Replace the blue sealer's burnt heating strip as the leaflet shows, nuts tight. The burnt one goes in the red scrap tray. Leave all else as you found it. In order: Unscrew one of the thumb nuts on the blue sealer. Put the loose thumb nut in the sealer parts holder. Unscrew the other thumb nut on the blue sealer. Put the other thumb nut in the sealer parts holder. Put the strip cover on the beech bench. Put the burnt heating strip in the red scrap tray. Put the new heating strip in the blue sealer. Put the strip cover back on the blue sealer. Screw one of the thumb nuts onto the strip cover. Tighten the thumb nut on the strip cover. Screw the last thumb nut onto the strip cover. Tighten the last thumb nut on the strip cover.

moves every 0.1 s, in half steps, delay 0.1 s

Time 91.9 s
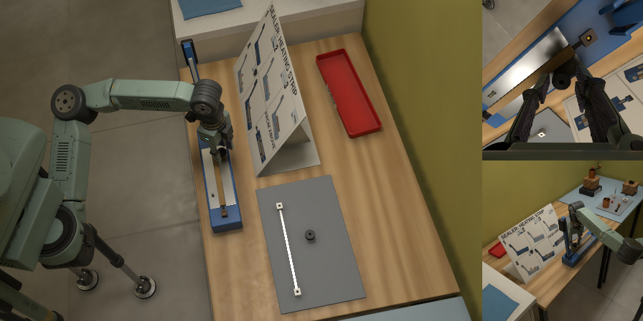C560 R443816439500600499547500588038e353767450

R501500499500556500500
R501500499499574499500e504530510
R500500500500590500500
R499500501500600500500
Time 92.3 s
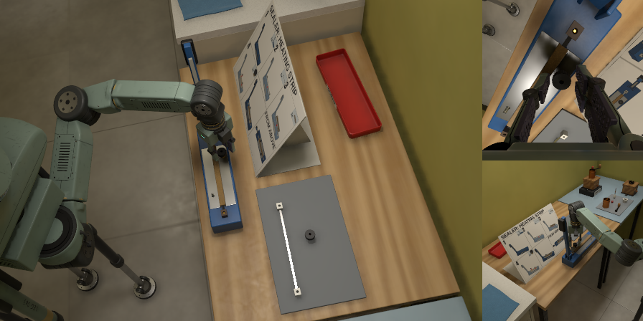C560 R443816439500600500577500564038e354770451

R500500500500602500500
R500500500500602500500e500500500
R501500501501604499500
R500500500501600499500e501504501
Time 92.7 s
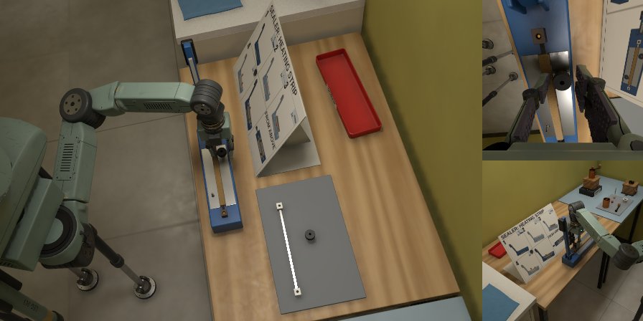C560 R443816439500600499600500495038e355774452

R500502500500604500500e499494499
R500500500500604500500
R499498501500602500500e501504501
R500500500500600500500e500492497
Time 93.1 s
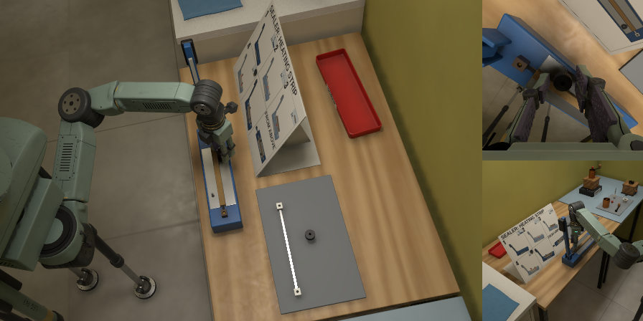C560 R443816439500600500569500428038e355774452

R500500500500604500500
R499500501500602500500e501506501
R500500500500604500500e499494499
R500500500501602499500
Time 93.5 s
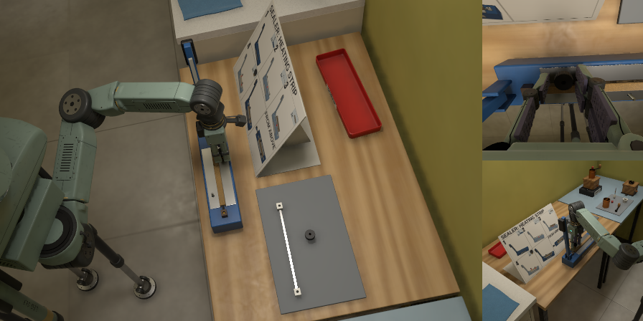C560 R442816439500600500502500400038e355775452

R499500499501602499500e501506501
R500500500500602500500e499492499
R501500499500602500500
R499500499500602500500e504506501
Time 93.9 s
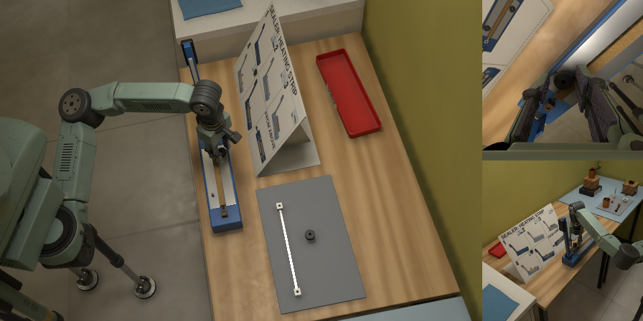C560 R442816439500600500433500426038e355774452

R500500500500602500500e500494497
R500498500500604500500
R500498500500602500500e501504501
R500502500500602500500e499492499
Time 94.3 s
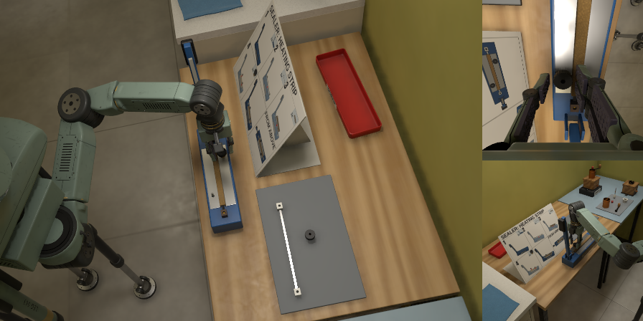C560 R442816439500600500400500491038e355774452

R500502500500602500500
R500500500500604500500e501506501
R501500501500602500500e500494497
R500500500500602500500
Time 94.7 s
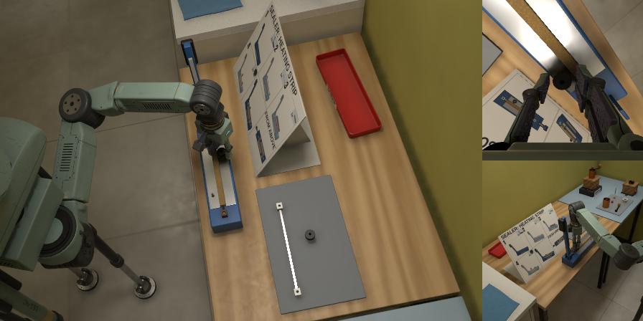C560 R442816439500600500421500561038e355775452

R500500500501594499500
R500500500501584499500
R500500500500566500500e506510503
R500500500501546501500
